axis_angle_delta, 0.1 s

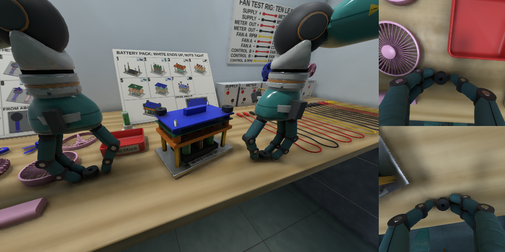R 422 -213 17, 0 0 -100, 10 -99 0, 31, tips 0 -25 146, 12 23 146, -12 24 146. L 409 167 17, 0 0 -100, 26 -97 0, 32, tips 0 25 146, 12 -23 147, -12 -24 146. Head -6 25. Camera 195 -10 201, 90 -9 -42, -10 -99 0

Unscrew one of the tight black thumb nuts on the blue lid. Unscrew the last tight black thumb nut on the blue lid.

right position: 0.0 0.0 0.0; gripper: 3.4; thumb: 0.0 -0.1 0.0; index: 0.0 0.1 0.0; middle: 0.0 0.1 0.0
left position: 0.0 0.0 0.0; gripper: 3.4; thumb: 0.0 0.2 0.0; index: 0.0 -0.2 0.0; middle: 0.0 0.0 0.1
